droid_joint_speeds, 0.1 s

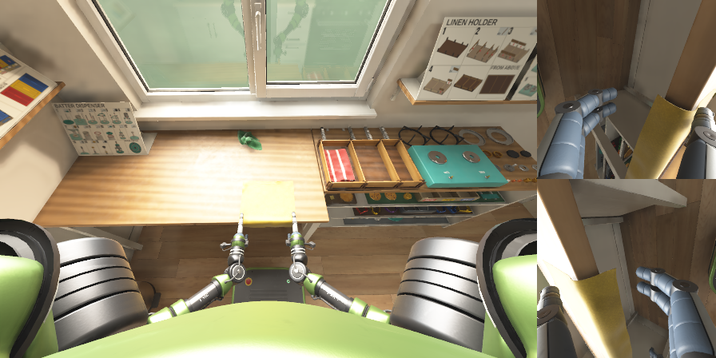R joints -53 -32 94 -98 -53 -59, 351 -118 739, 64 4 -77, -77 6 -64, 101, tips 0 -97 133, 12 22 147, -12 22 146. L joints -50 -31 90 -103 -51 -53, 351 126 721, 64 -5 -76, 77 6 64, 102, tips 0 98 132, 12 -21 146, -12 -21 147. Torso joints 654. Base. Head 0 58. Camera 99 0 1645, 53 0 -85, 0 -100 0

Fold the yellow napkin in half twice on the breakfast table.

[0.00, 0.00, 0.00, 0.00, 0.00, 0.00, 0.19, 0.000, 0.000, 0.000, 0.000, 0.000, 0.000, 0.000, 0.000, 0.000, -0.07, -0.01, 0.01, 0.04, -0.06, -0.01, 0.20, 0.000, 0.000, 0.000, 0.000, 0.000, 0.000, 0.000, 0.000, 0.000, 0.000, 0.000, 0.000, 0.00, 0.00, 0.00]
